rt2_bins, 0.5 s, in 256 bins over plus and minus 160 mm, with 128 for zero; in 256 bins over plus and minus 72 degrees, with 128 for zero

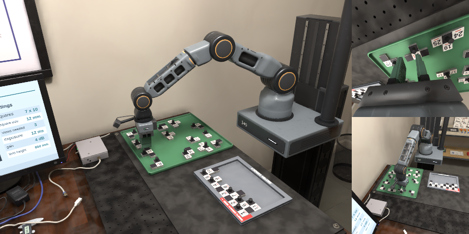R 625 -105 848, 1 0 -100, -17 -99 0, 26. Base. Camera 936 817 1441, -39 -80 -45, -89 46 -4

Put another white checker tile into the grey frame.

0 131 119 116 128 128 120 185 128 128 128
